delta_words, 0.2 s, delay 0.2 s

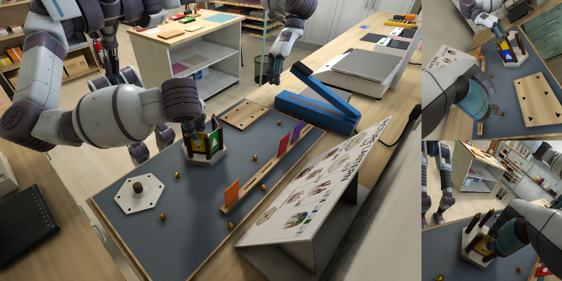R -82 468 575, 1 99 11, 17 -11 98, 0, tips 21 48 152, 29 66 154, 5 65 154. L 221 406 808, 0 100 0, 50 0 87, 27, tips 22 -34 153, 30 -81 154, 6 -81 154. Base. Camera 610, -4 66 75, 100 7 0

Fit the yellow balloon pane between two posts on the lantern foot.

R down 12 away 1t500519493i500488495m501493496 Lt500500500i500500500m500500500 B500500500
